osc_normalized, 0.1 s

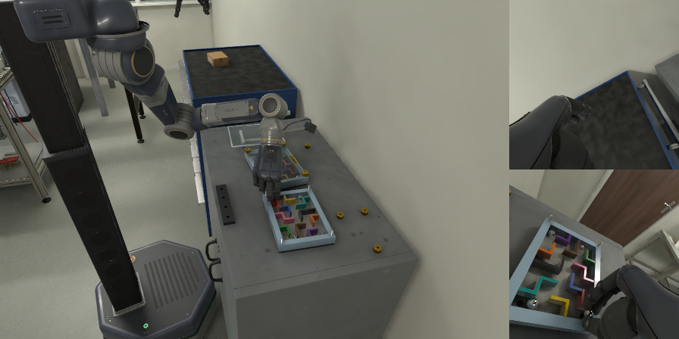R 368 -390 46, 0 0 -100, -55 -84 0, 6, tips 14 34 125, 24 55 126, 7 55 125, -10 41 59, -21 41 54. L 398 312 383, 0 0 -100, -100 0 0, 96, tips 15 12 123, 21 -106 124, 4 -106 125, -13 -107 122, -28 -104 102. Base. Camera 17 -979 643, 36 72 -60, 90 -44 0

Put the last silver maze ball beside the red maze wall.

[0.000, 0.000, 0.000, 0.000, 0.000, 0.000, 1.00, -0.003, -0.021, 0.006, 0.003, 0.010, 0.004, 0.002, 0.011, 0.006, 0.000, 0.000, 0.000, 0.000, 0.000, 0.000, 0.000, 0.000, 0.000, 0.000, 0.000, 0.000, -1.00, 0.000, 0.000, 0.000, 0.000, 0.000, 0.000, 0.000, 0.000, 0.000, 0.000, 0.000, 0.000, 0.000, 0.000, 0.000, 0.000, 0.000, 0.000]
